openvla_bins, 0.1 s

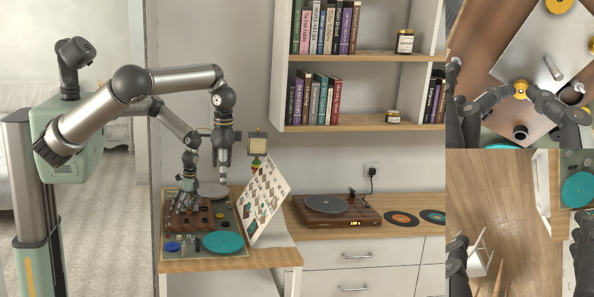R -2 71 1371, -2 95 32, -3 -32 95, 126, tips 0 -75 145, 23 74 147, 0 74 147, -23 74 147. L -155 265 1974, -5 96 29, 77 -15 62, 10, tips 0 16 143, 23 -78 145, 0 -11 144, -23 -78 145. Base. Camera 954, 2 -95 -32

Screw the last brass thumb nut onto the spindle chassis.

128 128 128 128 128 128 255 128 128 128 128 128 128 128 128 128 128 128 128 128 128 128 128 152 136 1 128 128 128 128 128 128 128 128 128 128 128 128 128 128 128
